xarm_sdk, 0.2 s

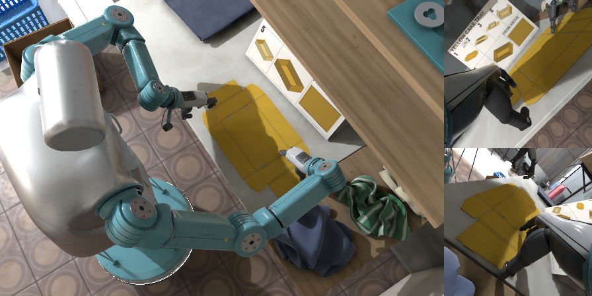R 547 -263 815, 0 7 -100, 0 100 7, 73, tips 15 -13 123, 16 105 124, 6 44 74. L 401 44 858, 9 -1 -100, -98 17 -9, 36, tips 16 -12 111, 15 -81 112, 6 -44 74. Base. Camera 173 -546 2155, 16 32 -93, 83 -55 -5
right.set_servo_cartesian([546.5, -263.4, 815.4, 176.1, -0.1, 180.0])
right.set_gripper_position(646)
right.move_thumb(15.1, -13.5, 122.6)
right.move_index(15.5, 105.3, 123.8)
right.move_middle(6.0, 43.7, 74.2)
left.set_servo_cartesian([400.8, 43.7, 857.7, -175.0, 0.1, -99.9])
left.set_gripper_position(317)
left.move_thumb(15.6, -11.6, 111.1)
left.move_index(14.9, -81.1, 112.3)
left.move_middle(5.9, -43.8, 74.3)
base.move(0.0, 0.0, 0.0)

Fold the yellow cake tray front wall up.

right.set_servo_cartesian([543.7, -231.1, 815.2, 175.9, -0.1, 180.0])
right.set_gripper_position(636)
right.move_thumb(15.0, -11.9, 123.1)
right.move_index(15.5, 105.5, 124.2)
right.move_middle(6.1, 43.2, 74.7)
left.set_servo_cartesian([400.8, 43.9, 857.6, -175.0, 0.1, -99.8])
left.set_gripper_position(319)
left.move_thumb(15.5, -11.6, 111.1)
left.move_index(15.7, -80.9, 112.3)
left.move_middle(5.9, -43.8, 74.4)
base.move(0.0, 0.1, 0.0)
